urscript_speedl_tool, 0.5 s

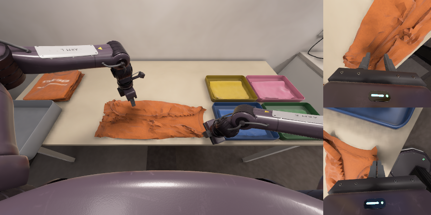R 247 626 249, -7 97 24, 34 25 -91, 2. L -168 513 400, 0 100 0, 50 0 -87, 40. Base. Head 0 55. Camera 655, 0 82 57, 100 0 0

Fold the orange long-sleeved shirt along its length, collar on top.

speedl(in_tool([-0.003, 0.009, 0.004, 0.04, -0.01, -0.13]), a=5) # right
rq_move(255) # right
speedl(in_tool([0.000, 0.000, 0.000, 0.00, 0.00, 0.00]), a=5) # left
rq_move(162) # left
set_base([0.000, 0.000, 0.000])
set_head([0.00, 0.00])
